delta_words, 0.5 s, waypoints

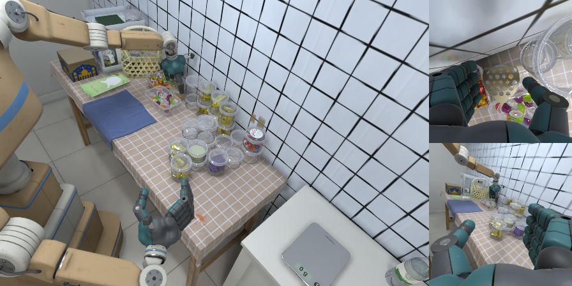R -61 764 468, 2 0 100, 97 -25 -2, 119, tips 0 -74 180, 43 71 184, 14 71 184, -14 71 184, -43 71 184. L -93 879 1261, 17 97 19, 39 11 -91, 102, tips 0 66 180, 43 -62 184, 14 -62 184, -14 -62 184, -43 -62 184. Camera 990, 9 73 68, 99 -13 0

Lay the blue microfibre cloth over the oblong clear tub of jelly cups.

R right 0 open 1t500499500i500501500m500500500r500500500l500501500 L left 38 up 51 near 29 ccw 1 open 1t500501500i500500500m500499500r500500500l500500500
